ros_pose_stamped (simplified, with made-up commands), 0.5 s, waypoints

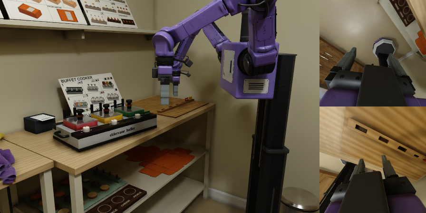R 355 -496 130, 0 2 -100, 1 -100 -2, 52. L 441 341 271, 0 0 -100, 0 -100 0, 94. Base. Camera 455 1291 472, 0 -97 -24, -100 -1 1
right_pose: {position: {x: 0.3550, y: -0.4963, z: 0.1304}, orientation: {x: -1.000, y: -0.005, z: 0.001, w: 0.008}}
right_gripper: {position: 0.0515}
left_pose: {position: {x: 0.4414, y: 0.3405, z: 0.2709}, orientation: {x: 1.000, y: 0.000, z: 0.000, w: 0.000}}
left_gripper: {position: 0.0940}
base: {forward: 0.0000, left: 0.0000, turn_left: 0.000}

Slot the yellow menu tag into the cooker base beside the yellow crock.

right_pose: {position: {x: 0.2659, y: -0.6953, z: 0.1114}, orientation: {x: -0.979, y: 0.203, z: 0.001, w: 0.002}}
left_pose: {position: {x: 0.4413, y: 0.3405, z: 0.2708}, orientation: {x: 1.000, y: 0.000, z: 0.000, w: 0.000}}
